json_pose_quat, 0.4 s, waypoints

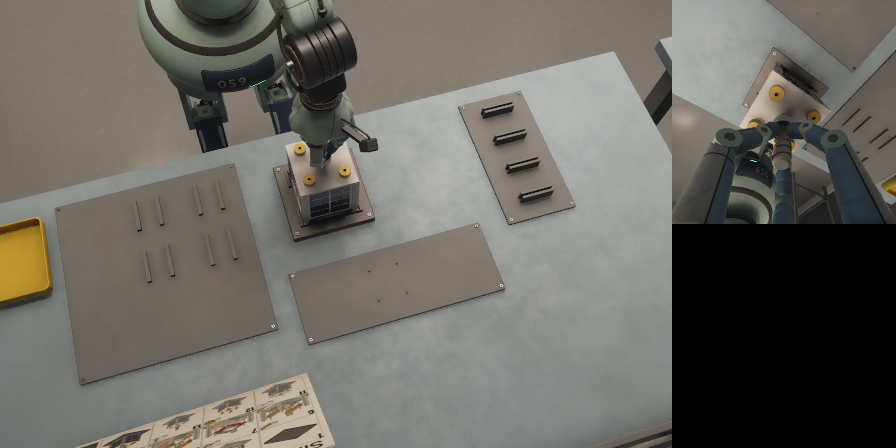R 383 81 163, -2 0 -100, 5 -100 0, 10, tips 0 -14 146, 10 6 146, -12 7 146. Base. Camera 934 -64 1136, -39 12 -91, 29 96 0
{"arm": {"position": [0.383, 0.081, 0.163], "rotation": [0.001, 1.000, 0.026, -0.009], "gripper": 0.010, "thumb": [0.000, -0.014, 0.146], "index": [0.010, 0.006, 0.146], "middle": [-0.012, 0.007, 0.146]}, "base": [0.000, 0.000, 0.000]}

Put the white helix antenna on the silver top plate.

{"arm": {"position": [0.383, 0.082, 0.154], "rotation": [0.003, 1.000, 0.026, -0.004], "gripper": 0.000, "thumb": [0.000, -0.002, 0.140], "index": [-0.004, -0.003, 0.137], "middle": [0.003, -0.003, 0.136]}}
